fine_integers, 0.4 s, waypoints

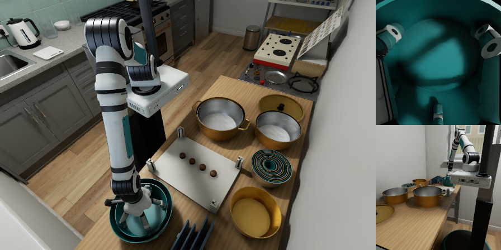R 388 -393 53, 0 0 -100, 16 99 0, 148, tips 0 -84 144, 79 -26 148, 49 65 148, -48 65 148, -78 -26 148. Base. Camera 706 -472 835, -43 52 -74, 79 61 -3
38756,-39297,5321,2572,31281,72,14841,0,-8428,14445,7907,-2601,14754,4856,6531,14787,-4819,6502,14805,-7791,-2641,14824,0,0,0

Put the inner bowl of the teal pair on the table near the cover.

38677,-39312,5129,2572,31292,36,15810,0,-12335,11882,12896,-4183,10778,7961,11070,10674,-8007,11077,10670,-12992,-4190,10701,-8,-5,-1
